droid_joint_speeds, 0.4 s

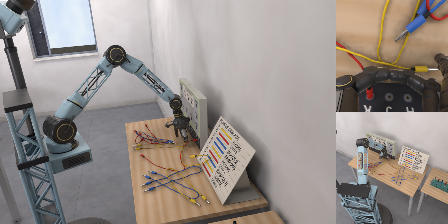R joints -14 47 -26 98 30 32 -98, 797 -65 33, 15 -6 -99, 33 94 0, 0, tips 0 -14 158, 30 95 176, 0 3 156, -30 94 177. Torso joints 471. Base. Camera -83 -1439 888, 45 81 -37, 86 -51 -7

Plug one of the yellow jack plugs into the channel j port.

[0.00, -0.11, -0.01, 0.12, -0.04, 0.01, -0.01, 1.00, 0.000, 0.002, -0.001, 0.000, 0.000, 0.000, 0.000, -0.004, -0.002, 0.000, 0.000, 0.000, 0.000, 0.000, 0.000, 0.000]
